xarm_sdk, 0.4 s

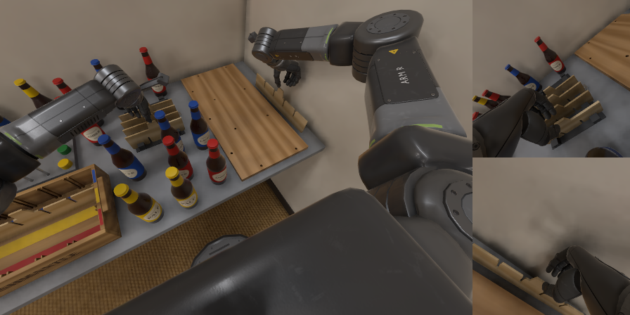R 566 -485 933, 1 -11 -99, 8 -99 11, 19, tips 15 30 125, 21 64 125, 4 63 125, -12 64 122, -28 66 109. L 607 43 937, 0 0 -100, -100 -5 0, 18, tips 15 -30 124, 21 -64 125, 4 -64 125, -12 -64 122, -28 -66 109. Base. Head -26 57. Camera 64 -32 1407, 47 -23 -85, -43 -90 1
right.set_servo_cartesian([565.7, -485.5, 933.5, 173.6, 0.0, 4.6])
right.set_gripper_position(164)
right.move_thumb(15.4, 30.1, 124.6)
right.move_index(21.1, 63.7, 125.0)
right.move_middle(3.8, 63.5, 125.0)
right.move_ring(-12.2, 64.2, 121.7)
right.move_little(-27.6, 66.4, 109.5)
left.set_servo_cartesian([607.4, 42.8, 936.5, 179.8, 0.1, -87.3])
left.set_gripper_position(163)
left.move_thumb(15.3, -30.5, 124.2)
left.move_index(21.1, -64.0, 125.3)
left.move_middle(4.2, -63.6, 124.9)
left.move_ring(-12.4, -63.8, 121.7)
left.move_little(-27.9, -65.7, 109.4)
base.move(0.0, 0.0, 0.0)
head.move(-25.7, 57.3)

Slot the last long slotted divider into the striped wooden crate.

right.set_servo_cartesian([568.4, -487.2, 907.2, 173.6, 0.0, 4.1])
right.set_gripper_position(99)
right.move_thumb(15.4, 38.3, 122.5)
right.move_index(21.1, 60.6, 124.8)
right.move_middle(3.8, 60.8, 124.8)
right.move_ring(-12.2, 62.2, 121.6)
right.move_little(-27.5, 64.4, 109.5)
left.set_servo_cartesian([608.4, 43.7, 911.9, 180.2, -0.1, -86.8])
left.set_gripper_position(90)
left.move_thumb(14.8, -31.5, 124.2)
left.move_index(21.1, -61.2, 125.3)
left.move_middle(4.3, -62.1, 125.4)
left.move_ring(-12.4, -61.8, 121.7)
left.move_little(-27.0, -62.9, 109.4)
head.move(-25.6, 57.3)
